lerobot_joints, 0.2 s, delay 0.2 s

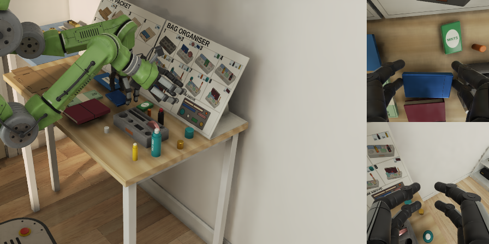R joints 0 -33 61 101 134 91 -99, 553 -273 227, 76 -31 -57, -38 -93 0, 23, tips 18 -20 146, 18 19 147, -18 20 146, -18 -20 146. L joints -16 5 65 31 136 124 -116, 556 64 55, 1 0 -100, 3 -100 0, 78, tips 18 47 147, 18 -47 147, -18 -52 146, -18 52 147. Torso joints 634. Base. Camera -134 -1261 878, 50 69 -53, 83 -56 6
{"right_j1.pos": -0.4, "right_j2.pos": -33.1, "right_j3.pos": 61.1, "right_j4.pos": 100.9, "right_j5.pos": 134.1, "right_j6.pos": 91.0, "right_j7.pos": -99.1, "right_grip.pos": 18, "right_thumb_x.pos": 18.4, "right_thumb_y.pos": -19.7, "right_thumb_z.pos": 146.4, "right_index_x.pos": 18.4, "right_index_y.pos": 19.1, "right_index_z.pos": 146.9, "right_middle_x.pos": -18.4, "right_middle_y.pos": 19.7, "right_middle_z.pos": 146.2, "right_ring_x.pos": -18.4, "right_ring_y.pos": -20.0, "right_ring_z.pos": 146.3, "left_j1.pos": -15.9, "left_j2.pos": 4.8, "left_j3.pos": 64.7, "left_j4.pos": 31.0, "left_j5.pos": 136.2, "left_j6.pos": 124.5, "left_j7.pos": -116.1, "left_grip.pos": 62, "left_thumb_x.pos": 18.4, "left_thumb_y.pos": 47.2, "left_thumb_z.pos": 146.7, "left_index_x.pos": 18.4, "left_index_y.pos": -46.8, "left_index_z.pos": 146.9, "left_middle_x.pos": -18.4, "left_middle_y.pos": -51.7, "left_middle_z.pos": 146.4, "left_ring_x.pos": -18.4, "left_ring_y.pos": 51.7, "left_ring_z.pos": 146.6, "t1.pos": 634.3, "forward.pos": 0.0, "left.pos": 0.0, "turn_left.pos": 0.0}

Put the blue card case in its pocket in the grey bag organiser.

{"right_j1.pos": -0.4, "right_j2.pos": -33.1, "right_j3.pos": 61.1, "right_j4.pos": 100.8, "right_j5.pos": 134.1, "right_j6.pos": 91.0, "right_j7.pos": -99.1, "right_grip.pos": 18, "right_thumb_x.pos": 18.4, "right_thumb_y.pos": -19.0, "right_thumb_z.pos": 146.7, "right_index_x.pos": 18.4, "right_index_y.pos": 19.2, "right_index_z.pos": 146.9, "right_middle_x.pos": -18.4, "right_middle_y.pos": 20.0, "right_middle_z.pos": 146.3, "right_ring_x.pos": -18.4, "right_ring_y.pos": -20.1, "right_ring_z.pos": 146.3, "left_j1.pos": -20.9, "left_j2.pos": -10.2, "left_j3.pos": 71.5, "left_j4.pos": 47.0, "left_j5.pos": 134.0, "left_j6.pos": 116.8, "left_j7.pos": -107.0, "left_grip.pos": 62, "left_thumb_x.pos": 18.4, "left_thumb_y.pos": 47.4, "left_thumb_z.pos": 146.7, "left_index_x.pos": 18.4, "left_index_y.pos": -47.2, "left_index_z.pos": 146.9, "left_middle_x.pos": -18.4, "left_middle_y.pos": -35.1, "left_middle_z.pos": 145.4, "left_ring_x.pos": -18.4, "left_ring_y.pos": 35.1, "left_ring_z.pos": 145.6, "t1.pos": 634.3, "forward.pos": 0.1, "left.pos": -0.1, "turn_left.pos": 0.0}
